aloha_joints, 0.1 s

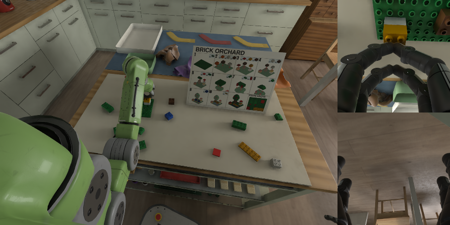R joints 52 -13 38 92 122 136 67, 305 -529 824, 3 -20 -98, 99 12 0, 126, tips 18 -74 147, 18 74 147, -18 74 147, -18 -74 147. L joints 19 -6 69 56 39 -117 -50, 585 368 937, 38 14 -91, -33 94 0, 0, tips 18 4 146, 18 -6 146, -18 -6 146, -18 5 147. Torso joints 675. Base. Head 24 52. Camera 98 28 1515, 56 25 -79, 40 -92 0
[0.324, -0.109, 1.206, 0.979, 0.674, -2.036, -0.876, 0.00, 0.018, 0.004, 0.146, 0.018, -0.006, 0.146, -0.018, -0.006, 0.146, -0.018, 0.005, 0.147, 0.906, -0.229, 0.670, 1.610, 2.137, 2.379, 1.175, 1.00, 0.018, -0.074, 0.147, 0.018, 0.074, 0.147, -0.018, 0.074, 0.147, -0.018, -0.074, 0.147, 0.675, 0.000, 0.000, 0.000, 0.411, 0.909]

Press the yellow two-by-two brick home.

[0.324, -0.109, 1.182, 0.978, 0.659, -2.010, -0.892, 0.00, 0.018, -0.008, 0.140, 0.018, 0.012, 0.137, -0.018, 0.011, 0.137, -0.018, -0.012, 0.138, 0.902, -0.229, 0.672, 1.609, 2.132, 2.383, 1.176, 1.00, 0.018, -0.074, 0.147, 0.018, 0.074, 0.147, -0.018, 0.074, 0.147, -0.018, -0.074, 0.147, 0.675, 0.000, 0.000, 0.000, 0.413, 0.909]
